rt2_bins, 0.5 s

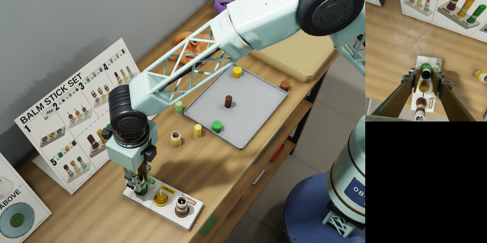R 640 -564 93, 0 0 -100, -99 -15 0, 31. Camera 1027 -110 1194, -47 -35 -81, -61 79 1

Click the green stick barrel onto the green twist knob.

0 128 128 124 128 128 128 255
